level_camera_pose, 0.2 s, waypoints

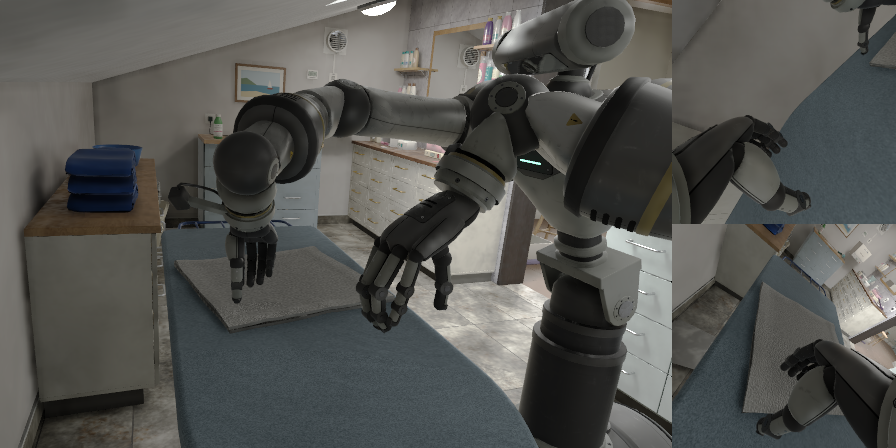R -115 266 640, 0 99 -10, -5 10 99, 61, tips 13 3 105, 18 76 106, 3 76 105, -10 77 102, -23 78 91. L 83 190 434, 10 100 2, 93 -10 36, 58, tips 13 -4 104, 18 -75 105, 3 -75 105, -10 -75 102, -23 -74 92. Camera 1206, 2 25 97, 100 -7 0
R471567410500599490495510599061t500500500i500500500m500500500r500500500l500500500 L521547359510600502593490536058t500500500i500500500m500500500r500500500l500500500

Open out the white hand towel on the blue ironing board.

R471569410500600492495508600061m500498500r500498500l500495501 Li500501501r500499500l499497499
